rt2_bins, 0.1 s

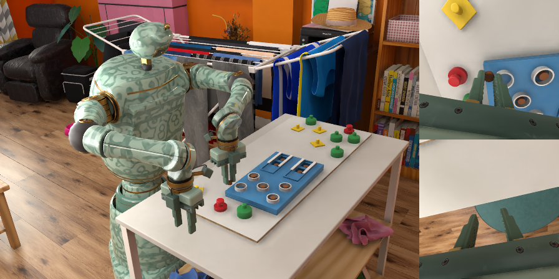R 643 -360 106, 0 0 -100, 100 -1 0, 41. L 562 -66 76, 0 -1 -100, 30 95 0, 17. Base. Camera 1309 -978 786, -60 67 -43, 76 65 -6

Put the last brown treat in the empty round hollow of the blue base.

0 128 128 128 128 128 128 161 133 135 126 127 128 121 255 128 128 128
